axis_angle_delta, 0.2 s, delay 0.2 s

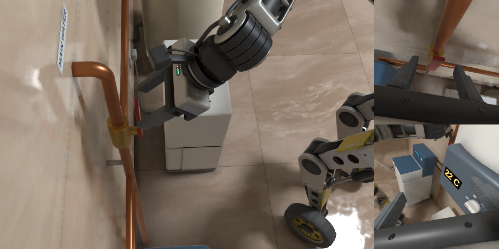R 422 -89 1250, -16 92 -36, 89 29 35, 110. L 390 603 1095, 47 46 -76, 70 -71 0, 60. Camera 134 829 1677, 28 -37 -89, -75 -66 4

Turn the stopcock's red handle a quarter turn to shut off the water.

right position: 0.0 0.0 0.0
left position: 1.2 1.2 -1.7; rotation: 0.61 -0.71 0.37 0.6; gripper: 4.4
